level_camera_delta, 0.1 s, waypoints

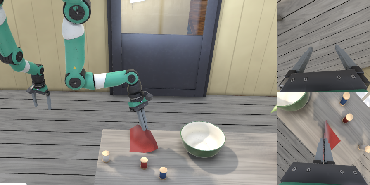R 49 955 1145, 27 92 -30, -75 0 -66, 2. L -532 1131 1534, 0 100 0, -95 0 30, 80. Base. Camera 1644, 1 56 83, 100 -2 0

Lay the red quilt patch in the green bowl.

R509414490500500501498 L500501500 B500500500
